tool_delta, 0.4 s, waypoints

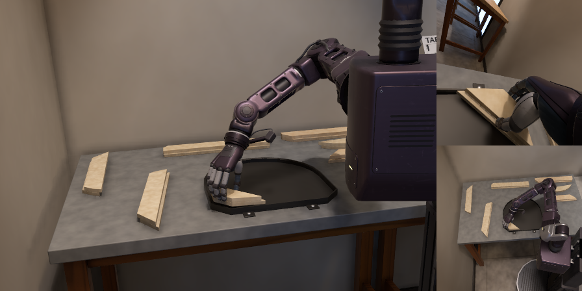R 5 487 1085, -4 100 -6, -55 -7 -83, 46, tips 13 13 104, 17 71 106, 3 71 106, -11 71 102, -23 68 91. Base. Camera 527, -2 32 95, 100 5 0

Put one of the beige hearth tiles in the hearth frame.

R499502504500499499485t500522495i501491500m501490499r500496500l500500500 B500499500
